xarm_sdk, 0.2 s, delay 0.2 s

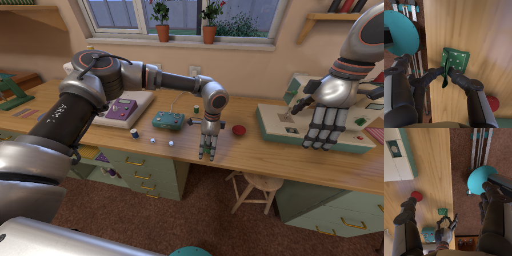R 476 -262 456, 0 0 -100, -100 0 0, 126, tips 0 -75 145, 23 74 146, 0 74 147, -23 74 147. L 521 14 263, -2 1 -100, 100 -1 -2, 0, tips 0 6 145, 23 -78 145, 0 -12 146, -23 -78 145. Base. Camera 131 16 713, 72 13 -68, 18 -98 0
right.set_servo_cartesian([476.5, -261.7, 456.2, -179.8, -0.1, -90.3])
right.set_gripper_position(850)
right.move_thumb(0.0, -75.2, 144.7)
right.move_index(23.0, 73.8, 146.2)
right.move_middle(0.0, 74.1, 146.6)
right.move_ring(-23.0, 74.1, 147.0)
left.set_servo_cartesian([520.6, 14.0, 263.0, -179.0, -0.5, 89.4])
left.set_gripper_position(1)
left.move_thumb(0.0, 5.6, 144.9)
left.move_index(23.0, -78.0, 144.9)
left.move_middle(0.0, -12.2, 146.3)
left.move_ring(-23.0, -77.5, 144.6)
base.move(0.0, 0.0, 0.0)

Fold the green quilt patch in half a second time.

right.set_servo_cartesian([476.7, -261.9, 455.9, -179.9, 0.0, -90.3])
right.move_thumb(0.0, -76.0, 145.3)
right.move_index(23.0, 73.9, 146.1)
right.move_middle(0.0, 73.6, 146.2)
right.move_ring(-23.0, 74.0, 147.2)
left.set_servo_cartesian([556.1, 12.2, 236.6, -160.0, -0.3, 89.3])
left.set_gripper_position(0)
left.move_thumb(0.0, -5.4, 139.8)
left.move_index(23.0, -78.1, 144.8)
left.move_middle(0.0, 3.5, 139.7)
left.move_ring(-23.0, -77.6, 144.5)
